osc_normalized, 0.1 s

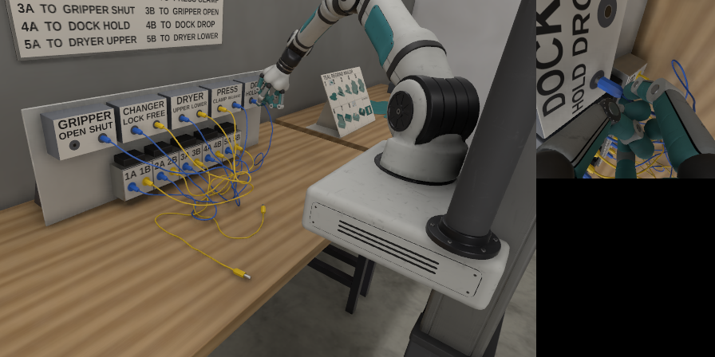R 718 -394 229, 50 9 -86, -70 63 -34, 27, tips 0 28 99, 8 -2 145, 16 22 108, -5 8 145, 15 5 118. Base. Camera -81 675 593, 51 -74 -45, -80 -60 9

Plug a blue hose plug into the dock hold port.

[0.027, 0.000, 0.004, 0.000, 0.000, 0.000, 0.83, 0.000, 0.000, 0.000, 0.000, 0.000, 0.000, 0.000, 0.000, 0.000, 0.000, 0.000, 0.000, 0.000, 0.000, 0.000, 0.000, 0.000, 0.000]
